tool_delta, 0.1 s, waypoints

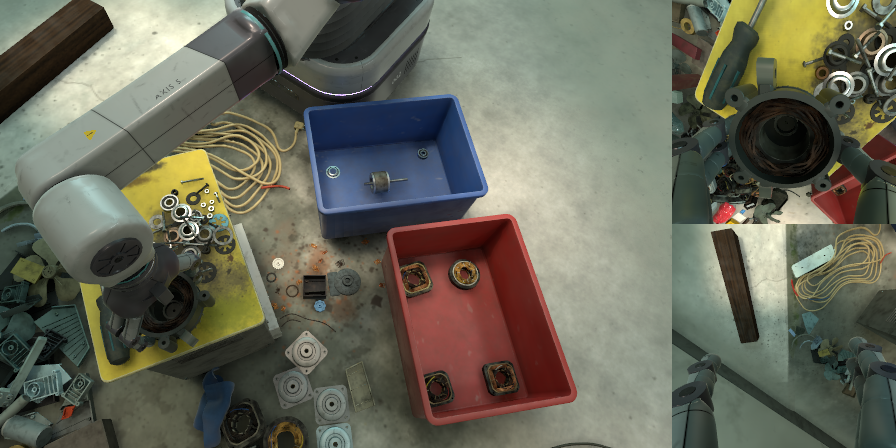R -701 385 711, 0 100 0, 81 0 -59, 126, tips 0 -75 146, 12 74 147, -12 74 147. L -208 602 140, -3 100 -6, 57 6 82, 84, tips 0 52 146, 12 -49 147, -12 -48 147. Camera 1037, 4 91 41, 100 -4 0

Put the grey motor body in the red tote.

R500500500500500500500 L499499488501500501485t500468496i500526497m500526497
